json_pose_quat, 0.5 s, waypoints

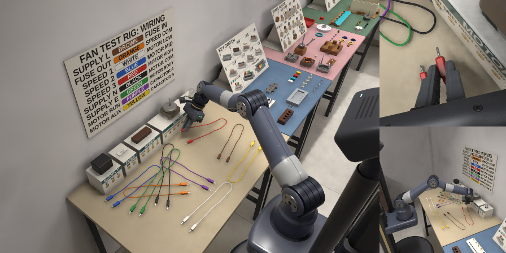R 686 -136 865, 19 46 -87, 92 -39 0, 11. Base. Camera -7 726 1906, 45 -58 -68, -79 -61 0
{"arm": {"position": [0.686, -0.136, 0.865], "rotation": [0.145, -0.805, -0.533, -0.215], "gripper": 0.011}, "base": [0.000, 0.000, 0.000]}

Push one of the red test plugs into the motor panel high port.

{"arm": {"position": [0.686, -0.133, 0.866], "rotation": [0.045, -0.951, -0.166, -0.257], "gripper": 0.000}}
